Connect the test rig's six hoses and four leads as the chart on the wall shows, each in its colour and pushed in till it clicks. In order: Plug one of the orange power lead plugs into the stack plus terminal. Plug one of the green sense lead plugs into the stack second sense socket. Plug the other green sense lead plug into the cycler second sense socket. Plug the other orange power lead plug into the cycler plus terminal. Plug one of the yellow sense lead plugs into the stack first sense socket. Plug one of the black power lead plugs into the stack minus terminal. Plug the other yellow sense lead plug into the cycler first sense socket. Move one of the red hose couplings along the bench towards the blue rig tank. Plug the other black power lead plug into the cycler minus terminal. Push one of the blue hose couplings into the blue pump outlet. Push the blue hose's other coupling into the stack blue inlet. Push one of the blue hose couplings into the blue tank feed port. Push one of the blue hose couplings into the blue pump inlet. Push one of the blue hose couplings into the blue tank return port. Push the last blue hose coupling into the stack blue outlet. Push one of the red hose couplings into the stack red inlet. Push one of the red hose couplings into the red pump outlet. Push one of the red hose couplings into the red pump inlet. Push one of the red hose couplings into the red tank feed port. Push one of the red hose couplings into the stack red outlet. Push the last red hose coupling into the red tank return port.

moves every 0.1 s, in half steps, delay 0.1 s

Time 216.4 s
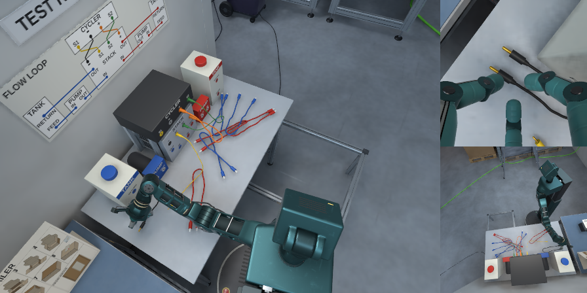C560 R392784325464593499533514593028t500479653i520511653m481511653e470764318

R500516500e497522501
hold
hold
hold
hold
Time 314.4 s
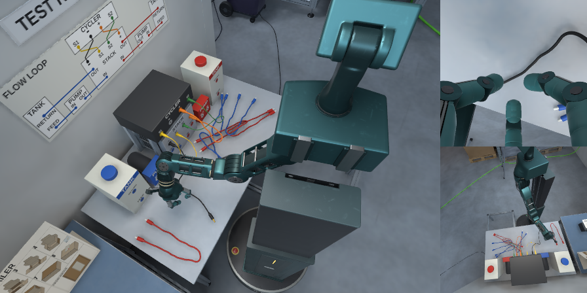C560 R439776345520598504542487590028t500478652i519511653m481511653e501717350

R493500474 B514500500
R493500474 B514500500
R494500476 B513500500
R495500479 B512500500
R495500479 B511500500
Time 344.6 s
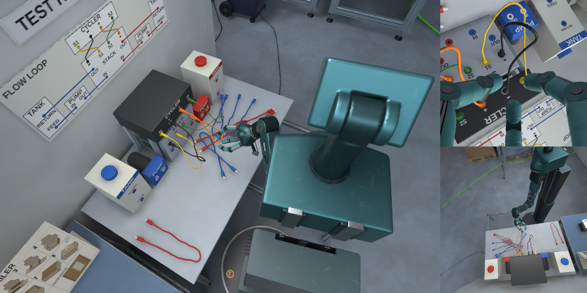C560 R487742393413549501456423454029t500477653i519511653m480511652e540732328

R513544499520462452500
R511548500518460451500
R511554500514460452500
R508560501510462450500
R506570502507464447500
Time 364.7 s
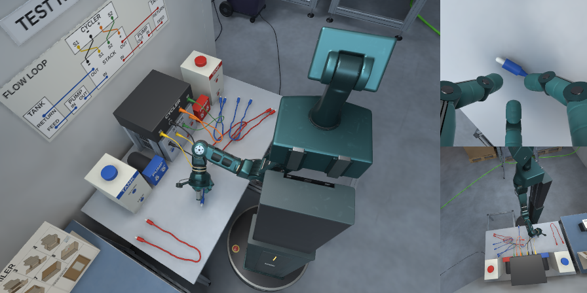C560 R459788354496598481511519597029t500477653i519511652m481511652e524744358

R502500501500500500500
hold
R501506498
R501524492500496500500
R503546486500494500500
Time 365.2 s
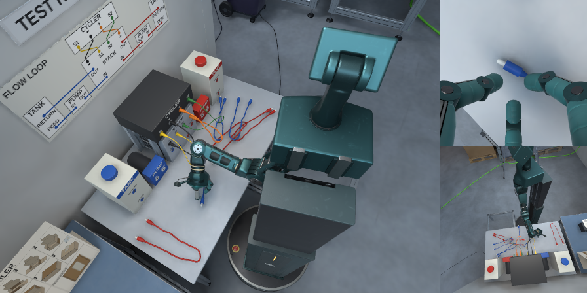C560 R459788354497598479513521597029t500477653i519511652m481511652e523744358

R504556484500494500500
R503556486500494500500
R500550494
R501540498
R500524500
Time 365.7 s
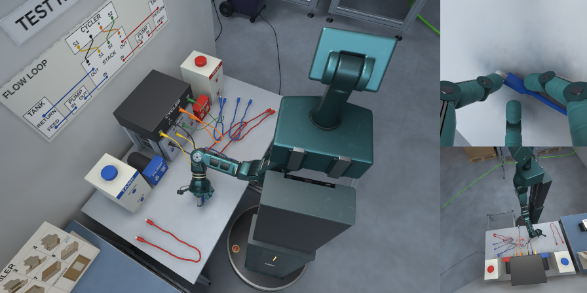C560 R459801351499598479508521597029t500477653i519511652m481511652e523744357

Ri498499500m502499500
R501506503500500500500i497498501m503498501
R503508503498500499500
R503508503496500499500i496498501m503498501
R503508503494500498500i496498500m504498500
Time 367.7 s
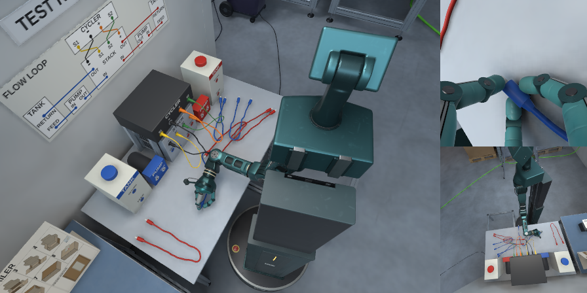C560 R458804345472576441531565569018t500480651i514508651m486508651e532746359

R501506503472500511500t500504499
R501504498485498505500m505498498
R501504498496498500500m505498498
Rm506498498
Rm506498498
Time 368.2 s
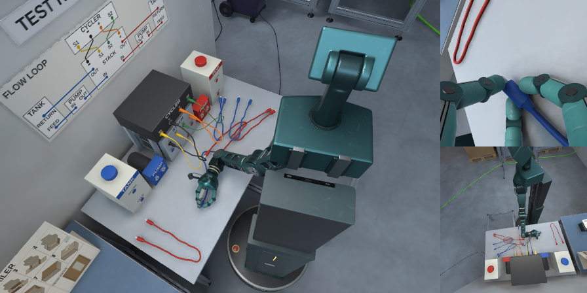C560 R458803345465558426524581553018t500480652i514508651m486508651e524742367

Rm506498498
Rm506498498
hold
hold
Rm506498497
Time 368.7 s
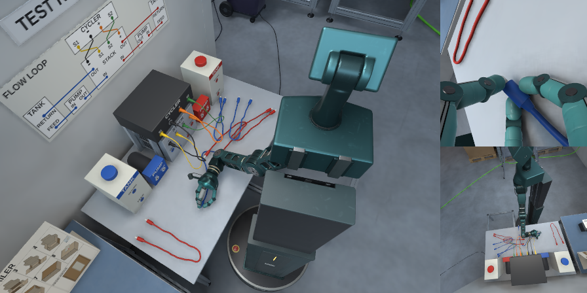C560 R458803345466558426525581553018t500480652i514508651m486508651e523742367

Rm506498497
Rm506498497
Ri494497498m506498498
Ri494497498m506498498
Ri494498497m506499498
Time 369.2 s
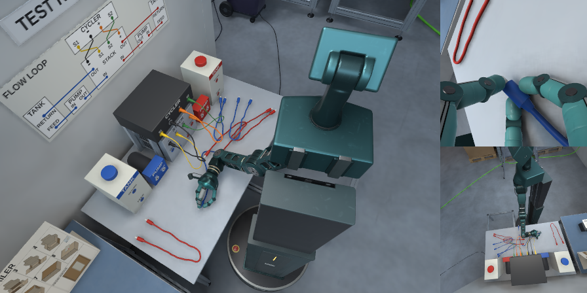C560 R458803345466558427525581553018t500480652i514508651m486508651e523742367

Ri494498497m506499497
Ri494498497m506499497
Ri494498498m506499498
Ri494498498m506499498
Ri494498498m506499498
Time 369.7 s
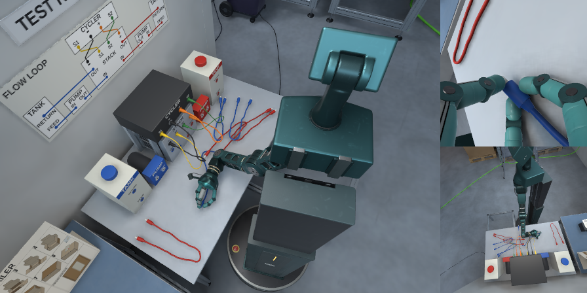C560 R458803345466558427525581553018t500480652i514508651m486508651e524742367

R501502496t500508496i488495494m511496495
R501496496t500515492i480490488m519491489
R501492496t500518490i475487484m524489485
Rt500517491i475487484m523489485
Ri475488484m523489486
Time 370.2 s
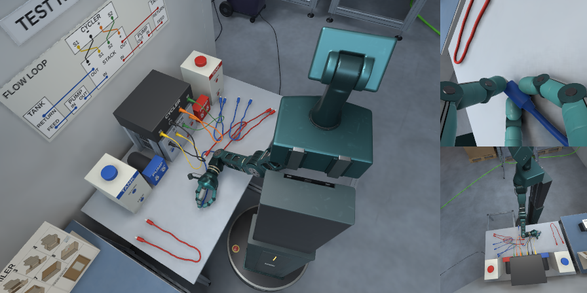C560 R458803345466559427525581553016t500482651i513508651m487507650e525743366

Ri476488484m523490486
Ri475488484m523490486
Ri475488484m523490486
Ri475488484m523490486
Ri475488484m523490486
Ri475488484m523490486
Ri475488484m523490486
Rt500523487i468484476m531486478
R502500501t500527483i463481469m535483471
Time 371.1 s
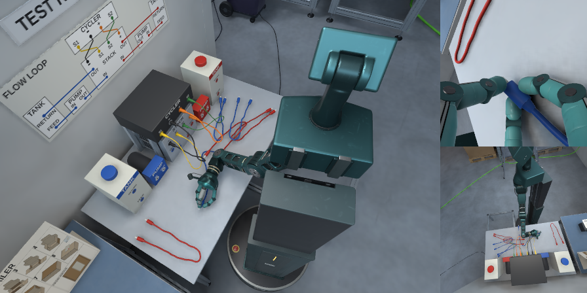C560 R458802345466559427525581553015t500482651i513508651m487507650e525743366

Rt500517491i476488484m523489485
Rt500502499i496498498m504498498
Rt500499500i501500500m499500500
Rt500498500i501501500m499501500
Rt500498500i501501500m498501500
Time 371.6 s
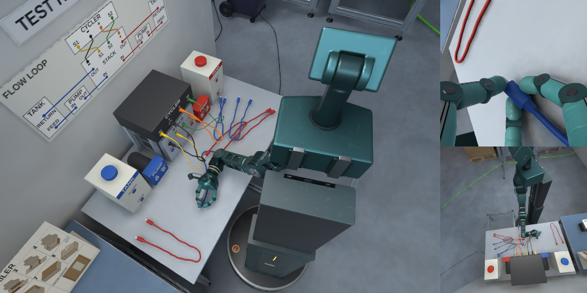C560 R459802345466559427525581553018t500481651i515508651m486508651e525743366

Rt500497500i501501500m498501500
Rt500492501i509505500m491505501
Rt500492501i510506500m489506501
Rt500494501i508505501m492505501
hold
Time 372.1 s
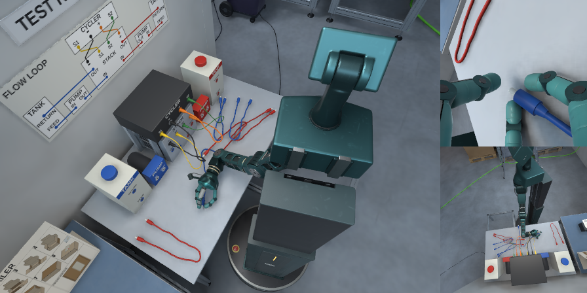C560 R458802345466559427525581553034t500474652i522512651m479512651e525743366

R500496500i503502501m497502501
R500480500i504502501m497502501
R500468500t500499501
R501464498i500500501
R501472498t500499500i499500500m501500500
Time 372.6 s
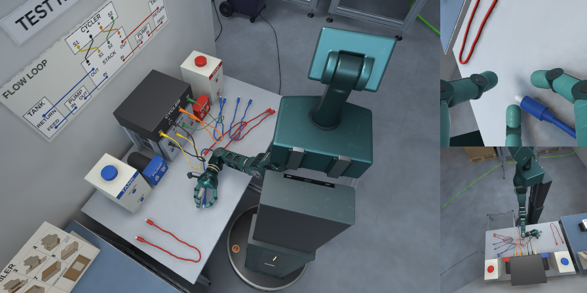C560 R458799345466559427525581554043t500471652i527515652m474515652e528744364

R500484500
hold
R500500500
hold
R502492501
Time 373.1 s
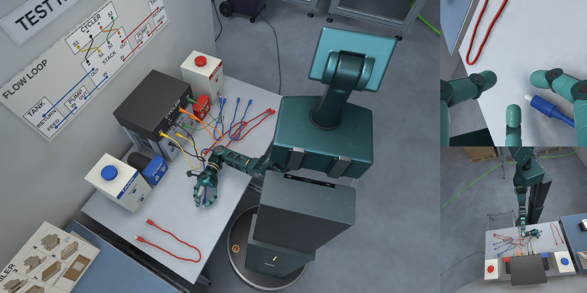C560 R458795345466559427525581554043t500470652i526515652m475515652e530745362

R502470501
R513452494504498500500t500504500i496498500m503498500
R539446482514494497500m504498500
R563452474523490496500t500504500i496498500m504498500
R577474471535484492500t500504500i496498500m504498500
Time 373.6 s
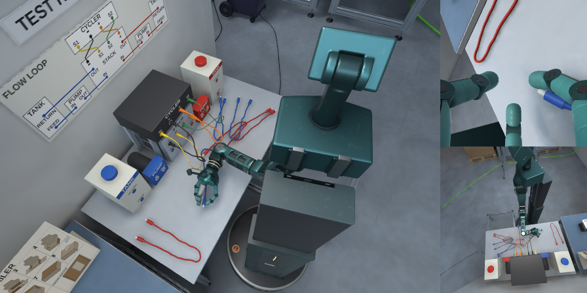C560 R462787344468563429525578558038t500473652i523514652m477514652e537748358

R573498476547478490500t500508497i489494495m510494495
R540510496554474486500t500502500i498499500m502499500
R499512521555474484500t500506498i492495497m508495497
R452510544549476484500t500512495i485491492m515491492
R429510555539480487500t500498502i503502502m497502502
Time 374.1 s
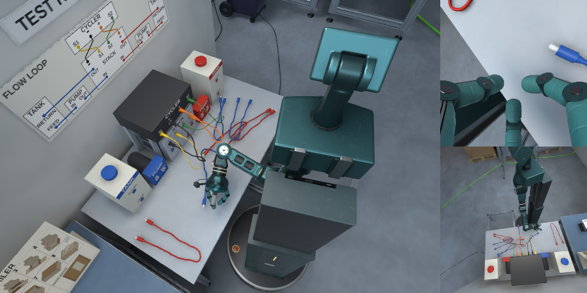C560 R475786342487590458517544588023t500479651i516509651m484510651e543749351

R433506548529486490500t500494503
R451504533519490494500
R477500517t500497501
hold
hold
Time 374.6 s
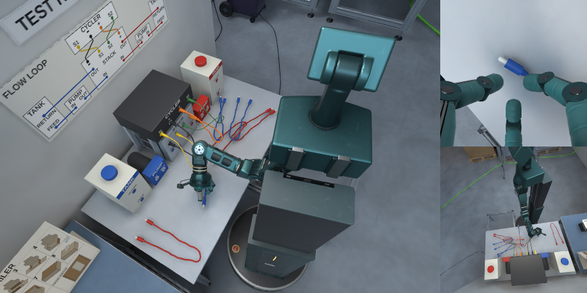C560 R462788353498598479508521597027t500478652i519511653m481511652e525744358

hold
R498518495501500498500
R498534489
R499544485502500501500
R499546485
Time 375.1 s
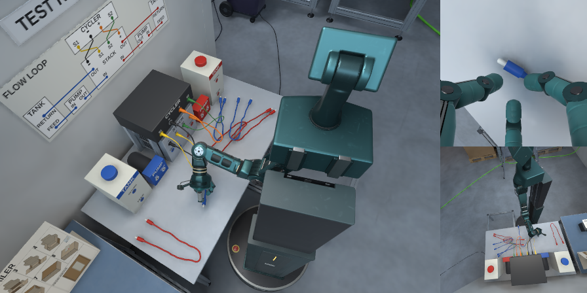C560 R461791352499598479508521597028t500477653i519511653m481511653e525745357

R500544489
R500540494500500500500
R499534497
R500528500
R500516500
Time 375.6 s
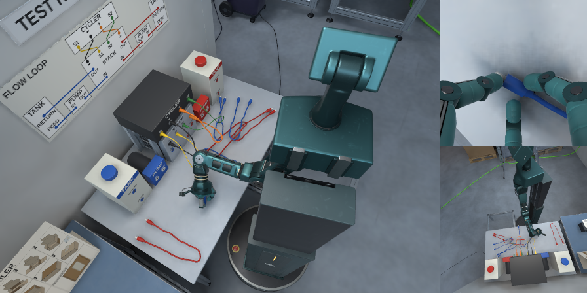C560 R461802349499598479508521598028t500477653i519511653m481511653e526745356

Ri497498500m503499500
R503508503498500499500i496498500m504498500
Ri496498500m504498500
R503508503496500499500i496498500m504498500
R503508503496500499500i499500500m499500500
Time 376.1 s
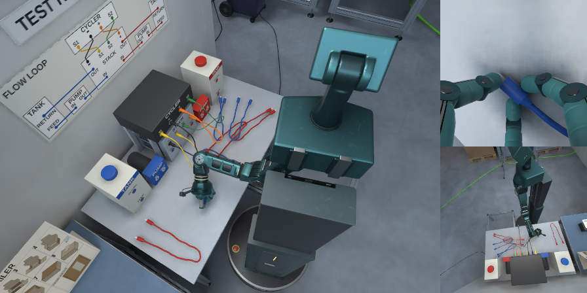C560 R461804349498598478508522597024t500476653i516509652m484509652e525745356

Rt500505498i496498498m503498498
Rt500509496i493496496m507496496
Rt500508497
R502506501498502499500
R501502492498512499500
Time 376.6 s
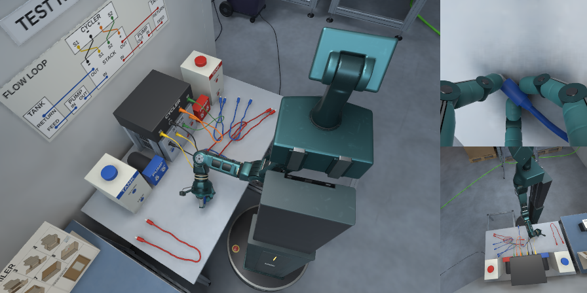C560 R461804350498597476508524597020t500477652i514508651m486508651e525745357

R498496482498526499500
R496492471496538500500
R494488466490544505500
R496494475477536511500t500503499i493496497
R500504487464522516500
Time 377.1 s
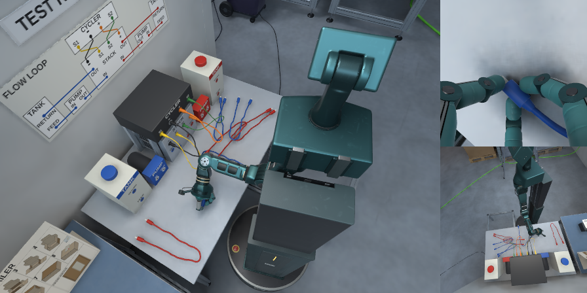C560 R460803344491596474531528591018t500480651i514508651m486508651e533747353

R504512501456510520500
R504512508451502522500i492496496
R501510509453500523500
R502508507456500522500
R502506505464500516500i494497498m505498498
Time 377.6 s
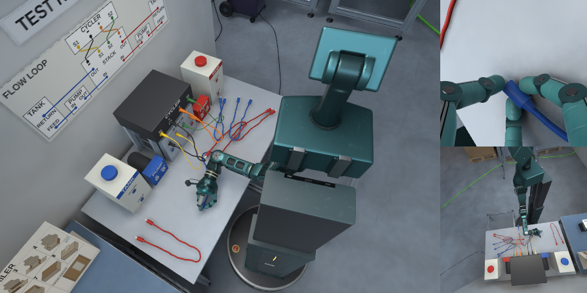C560 R460804343472576441531565569018t500480651i514508651m487508651e534747358

R501506503473500509500
R500504500485498505500
R501504498m506498498
Rm506498498
Ri494497497m506498498
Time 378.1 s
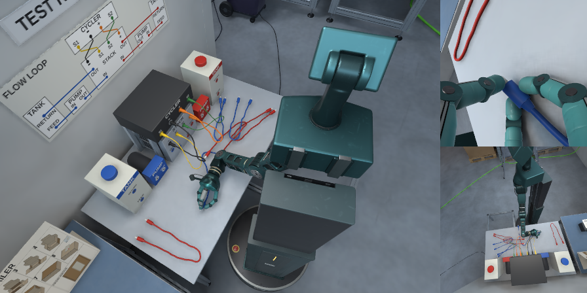C560 R460803344465559427524581553018t500480652i514508651m486508651e527744365

Rm506498498
Ri493497497m506498498
Ri493497497m506499498
Ri493497498m506499498
Ri493498498m506499498
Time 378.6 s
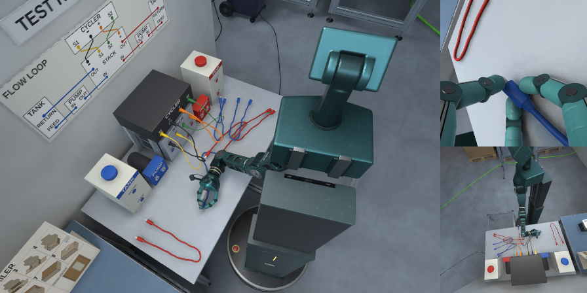C560 R460803344466559427524581554018t500480652i514508651m487508651e527744365

R501502496t500507497i488495494m511496495
R501496496t500514493i480490487m519491488
R501492496t500518491i475487483m524488484
Ri475487483m524489484
R501498498498500499500t500516492i476488483m523489485
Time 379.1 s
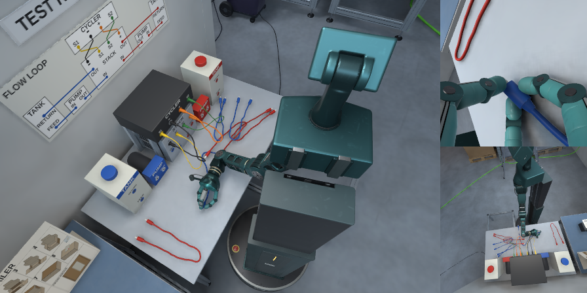C560 R460803343466559427524581554015t500482651i513508651m487507650e528744364

Ri475488483m523489485
Ri475488483m523489485
Ri475488484m523489485
Ri475488484m523490485
Ri475488483m524490485
Ri475488483m524490485
Ri475488483m524490485
Rt500522487i468484475m531486477
Rt500527483i464481468m535483470
Rt500517491i476488483m523489484
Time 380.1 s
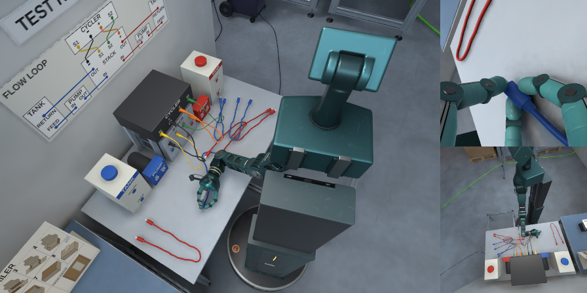C560 R460802343466559426525581553015t500482650i513507650m488507650e528744364

Rt500502499i495498498m504498498
Rt500499500i501500500m499501500
Rt500498500i501501500m499501500
Rt500498500i501501500m499501500
Rt500497500i501501500m498501500
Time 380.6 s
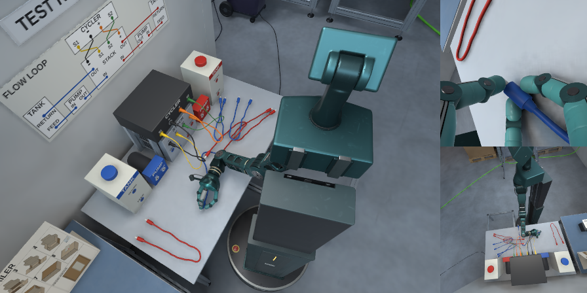C560 R460802343466559426525581553020t500480651i515509651m485508651e528744364

Rt500492501i508505500m491505501
Rt500492501i510506500m488507501
Rt500494501i508505501m491505501
Rt500497501
R500496500i503502502m497502502
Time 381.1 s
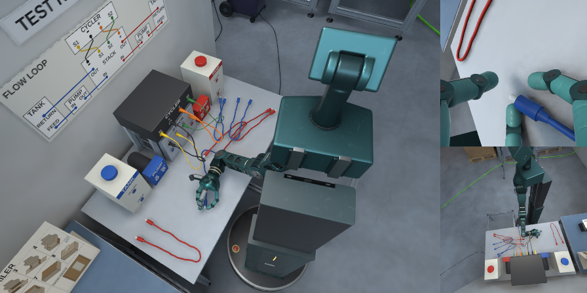C560 R460802343466559426525581553039t500471652i524514651m476514651e528744364

R500480500
R500466500
R503464499
R501472498i500500499m501500499
R500486500500500500500
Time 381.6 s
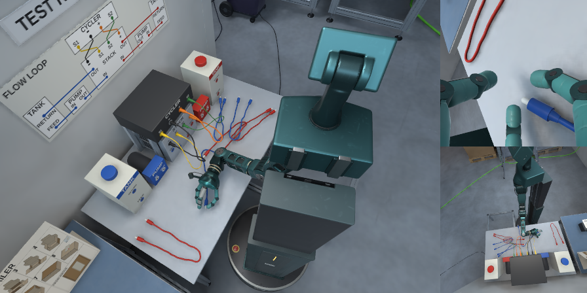C560 R460796343466559427525581554044t500470652i526515653m473515653e531746361

hold
hold
R500476500
R508452496503498499500t500503500i498499500m502499500
R534442483511494498500t500505500i496498500m504498500
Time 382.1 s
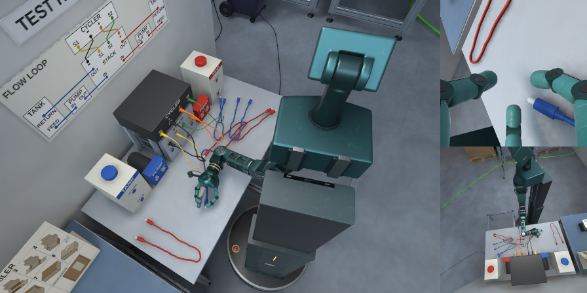C560 R460792343466559427525581554043t500471652i526515652m474515652e533747360

R560448471520490497500t500505500
R580470463534482494500t500504500i496498500m504498500
R579496465547476490500t500501500i499500500m501500500
R549508484552472487500t500507498i492495497m508495497
R506512507554470486500t500501500i499499500m501499500
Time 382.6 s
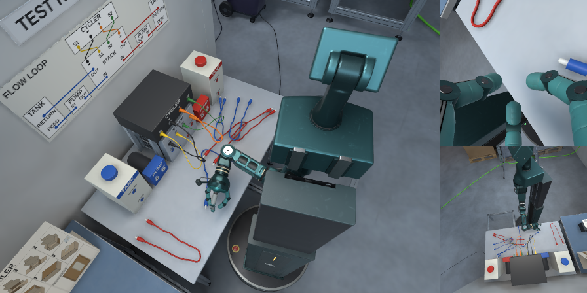C560 R477785337480580444520559578032t500476652i521512652m479512652e548750349

R458512533550472487500t500505498i495497498m505497498
R429510548543476488500t500497501i502501502m498501502
R430506544531482490500
R450504532522488493500
R475502516
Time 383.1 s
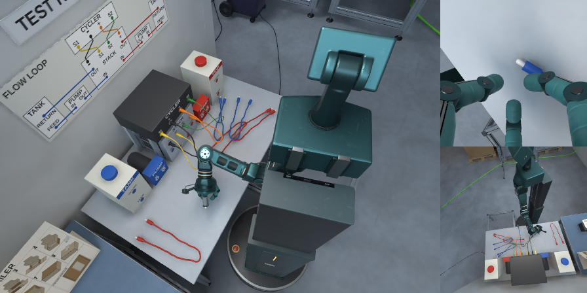C560 R466788346498597476505524597028t500478652i519511652m481511652e531747354

R492498505
hold
R500500500500500500500
hold
R500504500
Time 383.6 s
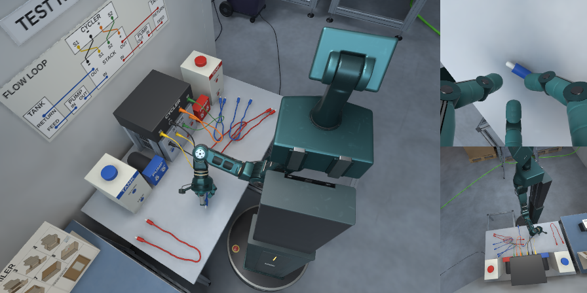C560 R464788348499598479504521598029t500477652i520511653m480511653e526745356

R500524500
R502546501502498501500
R502556501502496501500
R501556503
R499550502500498500500
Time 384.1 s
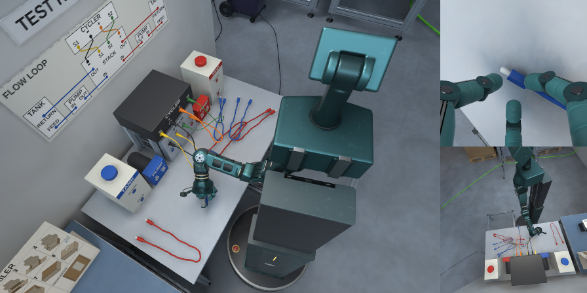C560 R464797348500598479502521598029t500477652i520511653m480511653e527745355

R500540500
R500522500
Ri497498500m503498500
R501508503t500501500i496498500m504498500
R500508504496502499500i496498500m504498500
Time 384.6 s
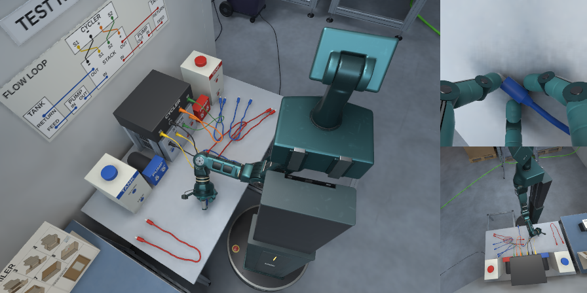C560 R464804348499598479501521598028t500476653i518510652m482510652e526745356

R500508504i496498500m504498500
R501508503496500499500i501500500m501499500
Rt500505499i497498499m503498499
R502508501498500499500t500508497i493496497m507496497
Ri493496497m506496497
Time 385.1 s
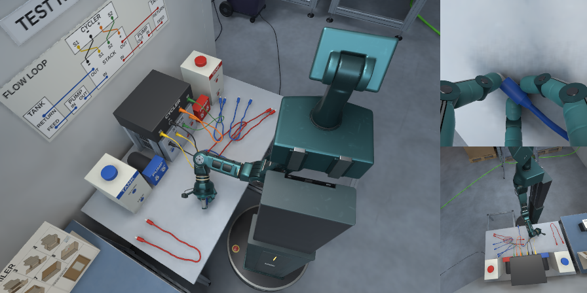C560 R464804348500597476501524597022t500476653i515509652m486508652e525745356

R502506501500502500500i493496497m506496497
R502504501500512500500
R502500501498526499500
R501496503496538499500
R501492503496546500500
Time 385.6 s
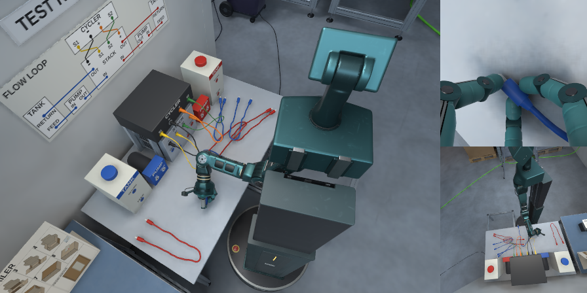C560 R463804349497597475513525596020t500478652i514508651m486508651e528746356

R500488500495550502500
R502490501492550505500
R503500503479536511500
R505510504467520520500
R504512506459508525500
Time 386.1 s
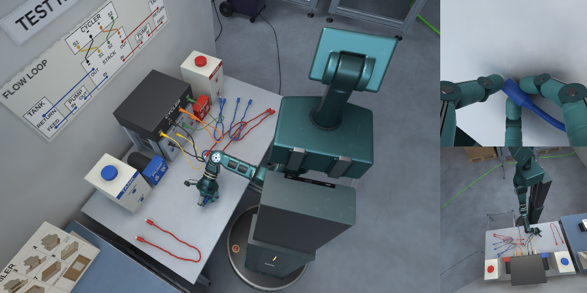C560 R463802349481593467546538580019t500479652i515508652m487508651e540749352

R504512508456502526500i492495496
R503510510456500526500
R504508506459500525500
R503506503467500520500
R501506503475498514500
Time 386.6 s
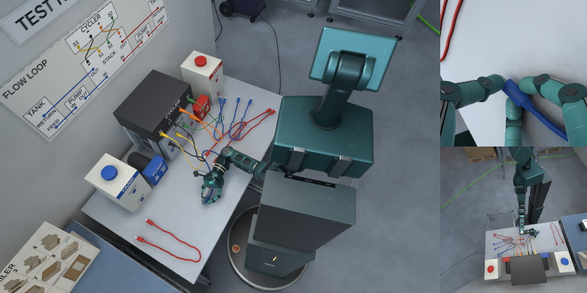C560 R464803350461567437534575557019t500479652i514508651m487508651e538748358

R500506500487498506500
R499504497496498500500
hold
Ri493497497m506498497
Ri493497497m506498497
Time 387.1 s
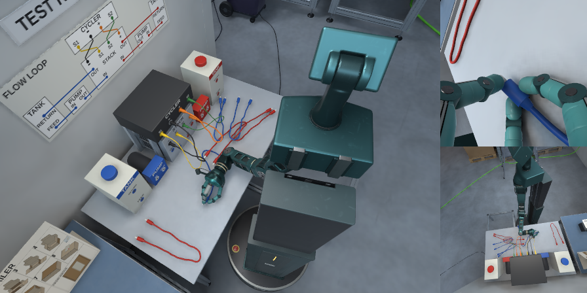C560 R464803350458559431530581550019t500479652i514508651m487508651e534746363

Ri493497497m506498497
Ri493497497m507498497
Ri493497497m507498498
Ri493497497m507498498
Ri493497497m507498498
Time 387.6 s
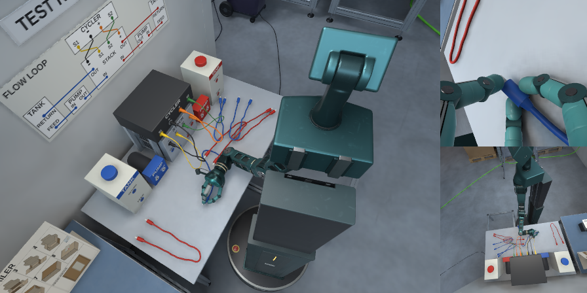C560 R464803350458559431530581551019t500479652i514508651m487508651e534746363

Ri493497497m506498497
Ri493497497m507498497
Ri493497497m507498497
Ri493497497m507499497
Ri493497497m507499497
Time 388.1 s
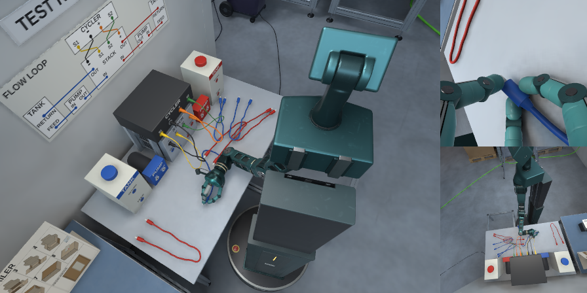C560 R464803350458559431530581551018t500479652i514508651m487508651e534746363

Ri493497497m507499497
Ri493497497m507499497
Ri493497497m507499498
Ri493497497m507499498
Ri493497497m507499497
